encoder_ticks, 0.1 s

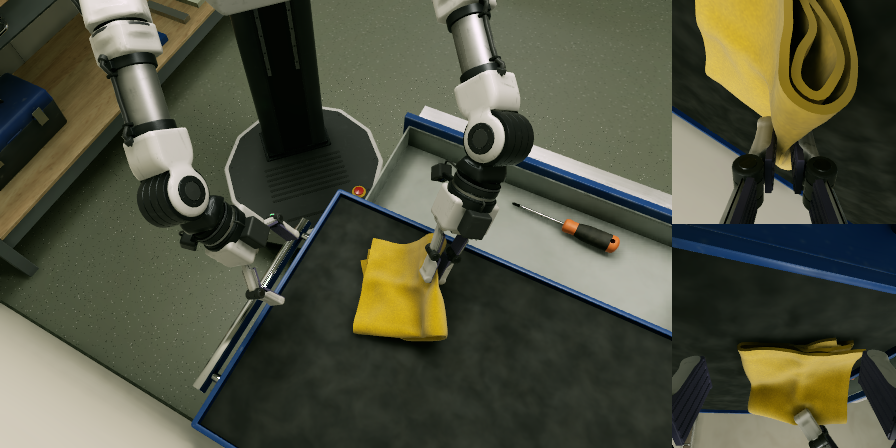R joints 120 -1 64 42 -48 -90, 746 -135 1040, 24 49 -84, -90 44 0, 96. L joints 110 -7 42 37 -46 -23, 820 77 1044, 38 -45 -81, 23 89 -39, 9. Torso joints 700. Camera 1087 -117 1766, -47 9 -88, 28 96 -5
3415,2040,2773,2523,1502,1029,96,3301,1972,2521,2474,1521,1784,9,700

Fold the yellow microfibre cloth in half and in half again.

3416,2040,2773,2523,1502,1029,96,3255,2007,2480,2496,1501,1749,6,700
